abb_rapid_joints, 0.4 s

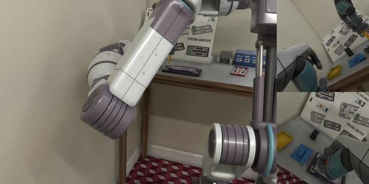R joints 105 -2 -95 103 56 -95 114, 523 294 927, -19 7 -98, 97 -13 -20, 0, tips 23 57 150, 33 65 153, 8 60 152. L joints -16 23 35 129 60 -20 -26, 471 499 879, 68 7 -73, -73 4 -68, 15, tips 24 -33 133, 26 -83 135, 8 -54 93. Torso joints 468. Base. Camera -870 237 1254, 92 13 -37, 16 -99 3
T_ROB_R: MoveAbsJ [105.5,-1.8,-95.3,103.3,55.8,-95.4,113.7], vmax, fine, tool0;
T_ROB_R: g_MoveTo 0.0;
T_ROB_R: Set_thumb [22.6,57.1,150.2];
T_ROB_R: Set_index [33.0,65.0,153.0];
T_ROB_R: Set_middle [8.4,59.6,151.9];
T_ROB_L: MoveAbsJ [-16.4,22.7,34.5,129.2,59.9,-20.1,-26.2], vmax, fine, tool0;
T_ROB_L: g_MoveTo 15.3;
T_ROB_L: Set_thumb [24.3,-33.1,133.4];
T_ROB_L: Set_index [25.7,-83.3,134.8];
T_ROB_L: Set_middle [8.5,-54.2,93.1];
Set_torso [467.6];
Set_base [0.0,0.0,0.0];

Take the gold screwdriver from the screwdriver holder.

T_ROB_R: MoveAbsJ [106.0,-0.3,-95.7,104.5,55.1,-91.1,105.6], vmax, fine, tool0;
T_ROB_R: Set_thumb [23.4,65.1,146.7];
T_ROB_R: Set_index [31.8,60.5,151.2];
T_ROB_R: Set_middle [7.7,57.4,150.5];
T_ROB_L: MoveAbsJ [-16.3,22.6,34.5,129.3,59.8,-20.2,-26.1], vmax, fine, tool0;
T_ROB_L: g_MoveTo 15.4;
T_ROB_L: Set_thumb [24.2,-33.1,133.4];
T_ROB_L: Set_index [25.6,-83.8,134.9];
T_ROB_L: Set_middle [8.4,-54.0,93.0];
